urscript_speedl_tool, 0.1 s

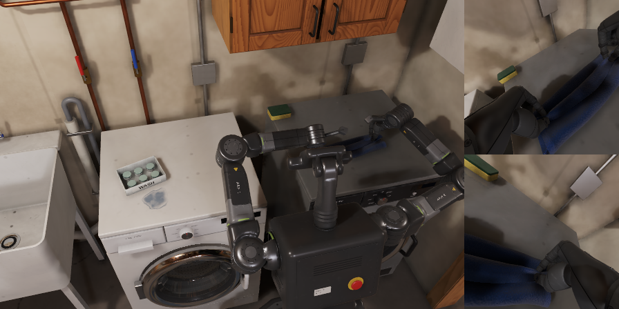R 573 1044 1154, 0 100 1, -6 -1 100, 0, tips 15 37 125, 17 54 126, 6 44 65, -10 41 58, -21 41 52. L 336 1046 1066, 26 97 2, 6 0 -100, 0, tips 17 -39 123, 17 -57 125, 7 -45 64, -10 -42 57, -22 -42 52. Camera 1081, -1 70 71, 100 1 0

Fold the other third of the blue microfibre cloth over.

speedl(in_tool([0.018, 0.049, -0.001, 0.00, 0.00, 0.00]), a=5) # right
rq_move(121) # right
set_thumb([0.000, -0.084, -0.008]) # right
set_index([0.001, 0.083, -0.015]) # right
set_middle([0.000, -0.001, 0.009]) # right
set_ring([0.000, 0.000, 0.000]) # right
set_little([0.000, 0.000, 0.000]) # right
speedl(in_tool([-0.012, -0.042, -0.006, 0.00, 0.00, 0.00]), a=5) # left
rq_move(212) # left
set_thumb([-0.009, 0.052, 0.004]) # left
set_index([-0.008, -0.043, 0.004]) # left
set_middle([0.000, -0.005, 0.019]) # left
set_ring([0.001, 0.001, 0.016]) # left
set_little([0.000, 0.009, 0.021]) # left
